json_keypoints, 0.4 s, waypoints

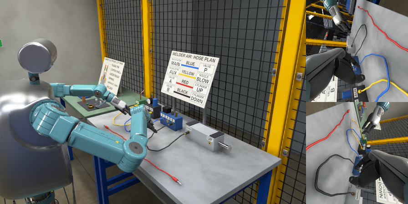R 592 -97 959, 60 -12 -79, 29 95 8, 16, tips 15 25 124, 16 69 125, 6 43 74. L 587 189 956, 59 12 -79, -29 95 -8, 16, tips 15 -25 125, 16 -69 125, 6 -43 74. Base. Camera -73 -1069 1534, 53 78 -34, 82 -57 -2
{"right": {"points": [520.2, -82.9, 1053.5, 586.9, -114.1, 957.1, 597.5, -79.5, 960.0], "thumb": [15.0, 24.9, 124.0], "index": [15.6, 69.1, 125.2], "middle": [6.1, 43.4, 74.4]}, "left": {"points": [515.6, 174.1, 1051.6, 581.6, 206.0, 954.8, 592.4, 171.3, 957.6], "thumb": [14.9, -24.8, 124.6], "index": [15.6, -69.1, 125.4], "middle": [6.4, -43.4, 74.1]}, "base": [0.0, 0.0, 0.000]}

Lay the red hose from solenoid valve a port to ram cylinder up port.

{"right": {"points": [483.0, -169.5, 1040.0, 544.3, -219.6, 948.0, 567.3, -192.2, 955.7], "thumb": [15.1, 24.7, 124.0], "index": [15.5, 69.2, 125.2], "middle": [5.7, 43.4, 73.8]}, "left": {"points": [472.7, 183.3, 1039.2, 534.2, 232.8, 946.9, 557.3, 204.8, 954.8], "thumb": [15.1, -24.6, 124.6], "index": [15.5, -69.4, 125.4], "middle": [6.4, -43.3, 74.1]}, "base": [0.2, 0.2, 0.000]}
